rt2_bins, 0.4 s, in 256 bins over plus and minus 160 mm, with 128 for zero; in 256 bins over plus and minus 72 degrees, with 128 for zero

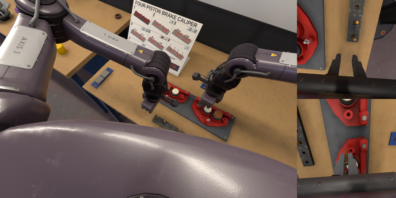R 398 -197 108, 0 0 -100, 92 -38 0, 7. L 337 32 98, 1 0 -100, -92 38 0, 26. Base. Camera 116 10 659, 42 8 -90, 19 -98 0

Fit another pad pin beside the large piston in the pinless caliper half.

0 135 122 125 128 128 128 254 105 104 126 128 128 128 194 128 128 128
